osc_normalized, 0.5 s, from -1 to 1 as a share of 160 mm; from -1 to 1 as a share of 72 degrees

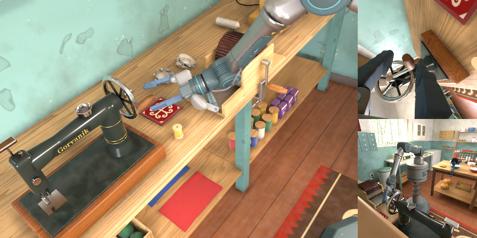R 330 -787 134, 73 -62 -29, 24 63 -74, 55. Camera 803 -160 772, -50 -55 -67, -65 75 -13

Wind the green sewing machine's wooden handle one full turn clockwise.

[-0.279, 0.387, 0.236, 0.000, 0.000, 0.000, -0.21]
